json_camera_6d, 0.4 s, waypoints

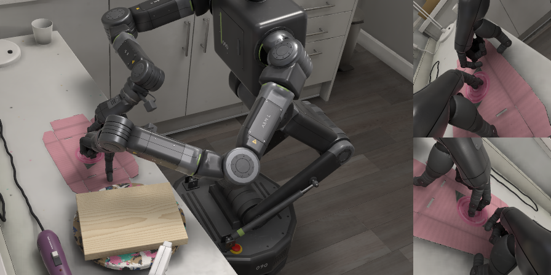R -277 4 1545, -13 77 62, -93 12 -35, 28, tips 15 17 107, 16 77 108, 6 44 74, -10 40 66, -22 39 59. L -285 70 1460, -19 76 63, 48 63 -61, 96, tips 16 15 120, 23 -102 125, 7 -102 125, -10 -40 67, -21 -39 60. Base. Camera 1775, 10 -77 -63
{"right": {"position": [-0.277, 0.004, 1.545], "rotation": [0.343, 0.626, -0.700, -0.930, 0.123, -0.346], "gripper": 0.028, "thumb": [0.015, 0.017, 0.107], "index": [0.016, 0.077, 0.108], "middle": [0.006, 0.044, 0.074], "ring": [-0.010, 0.040, 0.066], "little": [-0.022, 0.039, 0.059]}, "left": {"position": [-0.285, 0.070, 1.460], "rotation": [0.856, -0.189, 0.482, 0.483, 0.628, -0.611], "gripper": 0.096, "thumb": [0.016, 0.015, 0.120], "index": [0.023, -0.102, 0.125], "middle": [0.007, -0.102, 0.125], "ring": [-0.010, -0.040, 0.067], "little": [-0.021, -0.039, 0.060]}, "base": [0.000, 0.000, 0.000]}

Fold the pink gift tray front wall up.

{"right": {"position": [-0.291, -0.003, 1.528], "rotation": [0.334, 0.625, -0.705, -0.933, 0.114, -0.341], "gripper": 0.024, "thumb": [0.019, 0.021, 0.104], "index": [0.016, 0.078, 0.107], "middle": [0.006, 0.044, 0.074], "ring": [-0.010, 0.041, 0.066], "little": [-0.021, 0.039, 0.060]}, "left": {"position": [-0.281, 0.081, 1.469], "rotation": [0.866, -0.199, 0.459, 0.478, 0.601, -0.640], "gripper": 0.087, "thumb": [0.018, 0.013, 0.121], "index": [0.024, -0.104, 0.125], "middle": [0.010, -0.094, 0.127], "ring": [-0.010, -0.040, 0.067], "little": [-0.021, -0.039, 0.060]}, "base": [0.000, 0.000, 0.000]}
